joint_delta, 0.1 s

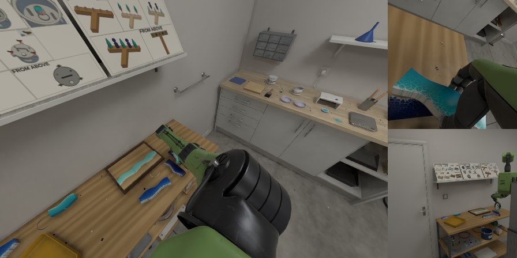R joints 32 24 44 -95 112, 467 -437 941, 4 24 -97, -65 -73 -20, 49, tips 14 14 124, 23 78 125, 6 78 125, -10 43 55. Torso joints 941. Base. Head -57 46. Camera 94 -69 1698, 38 -59 -72, -84 -54 0

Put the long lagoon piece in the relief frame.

R514490506518426485t502535491i498483497m499482495r500499501
